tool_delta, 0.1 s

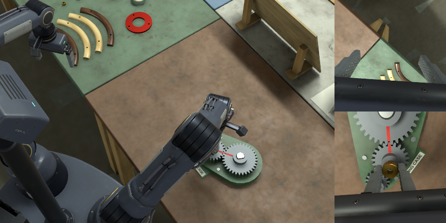R 101 1477 776, 0 100 0, -37 -1 -93, 29. L -419 1319 1014, 0 100 0, -96 0 29, 108. Camera 1569, -3 85 52, 100 4 0

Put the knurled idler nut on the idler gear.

R500500502500500500471 L500500500
